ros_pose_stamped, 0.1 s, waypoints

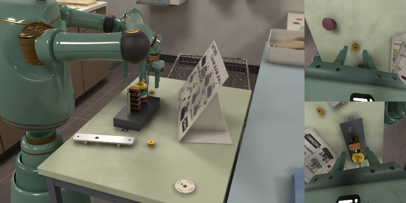R 389 -111 191, 0 0 -100, -83 55 0, 57. L 514 119 47, 0 0 -100, 69 -72 0, 46. Base. Camera 189 -1278 662, 20 87 -44, 97 -23 0
right_pose: {position: {x: 0.3888, y: -0.1111, z: 0.1911}, orientation: {x: -0.473, y: 0.881, z: 0.002, w: 0.001}}
right_gripper: {position: 0.0575}
left_pose: {position: {x: 0.5138, y: 0.1191, z: 0.0474}, orientation: {x: -0.928, y: -0.374, z: 0.000, w: 0.002}}
left_gripper: {position: 0.0455}
base: {forward: 0.0000, left: 0.0000, turn_left: 0.000}

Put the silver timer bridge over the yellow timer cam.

right_pose: {position: {x: 0.3888, y: -0.1113, z: 0.1964}, orientation: {x: -0.473, y: 0.881, z: 0.002, w: 0.000}}
left_pose: {position: {x: 0.5141, y: 0.1193, z: 0.0477}, orientation: {x: -0.928, y: -0.374, z: 0.000, w: 0.002}}
base: {forward: 0.0001, left: -0.0001, turn_left: 0.000}
